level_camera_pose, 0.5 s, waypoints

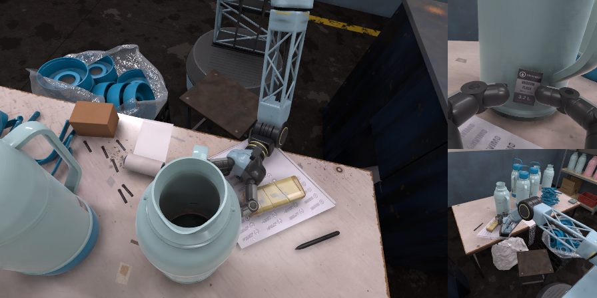R 51 570 178, -56 1 -83, -83 -7 56, 28, tips 0 -27 158, 30 125 157, 0 24 161, -30 125 157. Camera 1237, 10 85 51, 99 -12 0
R513642294444501417417493556028t500500500i500500500m500500500r500500500

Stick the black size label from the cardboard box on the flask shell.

R518642300444501417418493556028m500501500
